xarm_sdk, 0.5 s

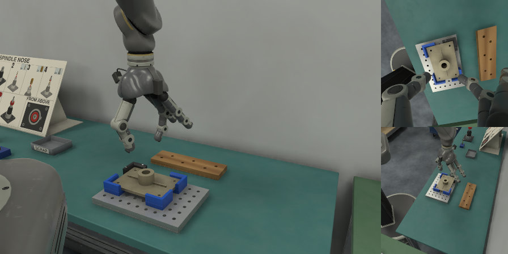R 490 -238 161, 0 0 -100, 53 -85 0, 63, tips 0 -44 176, 30 125 157, 0 42 178, -30 123 158. Base. Camera -211 -174 453, 91 -23 -35, -25 -97 1
arm.set_servo_cartesian([490.3, -238.1, 160.7, -180.0, 0.1, 32.2])
arm.set_gripper_position(354)
arm.move_thumb(0.0, -44.4, 175.9)
arm.move_index(30.3, 124.5, 157.1)
arm.move_middle(0.0, 42.3, 177.7)
arm.move_ring(-30.3, 123.3, 158.3)
base.move(0.0, 0.0, 0.0)

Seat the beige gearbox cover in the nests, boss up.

finish()
